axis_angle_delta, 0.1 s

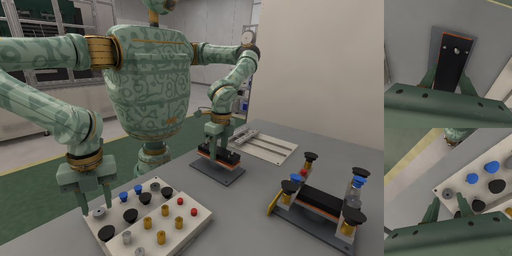R 352 -414 42, 1 0 -100, 38 93 0, 41. L 436 -29 66, 2 0 -100, 1 100 0, 50. Base. Camera 754 -508 393, -63 67 -38, 72 69 2

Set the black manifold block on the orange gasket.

right position: 0.1 0.0 -0.1; rotation: 0.16 0.96 0.21 0.1
left position: 0.0 0.0 -0.4; rotation: 0.89 -0.45 0.07 0.1; gripper: 3.9
base: 0.0 0.0 0.0
